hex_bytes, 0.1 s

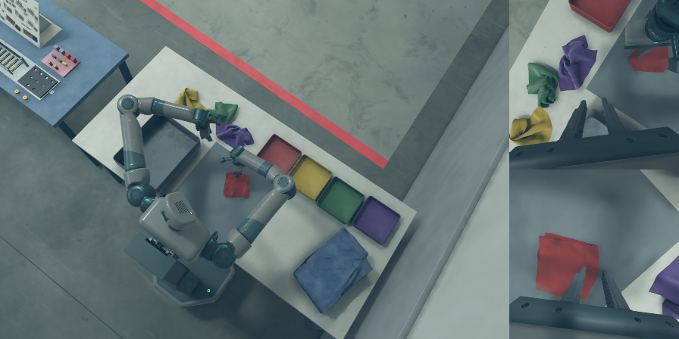R 6 2152 759, 0 100 -6, 1 6 100, 38. L -152 1989 915, 13 99 6, 9 5 -99, 36. Base. Camera 2976, 5 94 34, 100 -5 0

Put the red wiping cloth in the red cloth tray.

802803818800800800B42800800800800800800B7F800800800
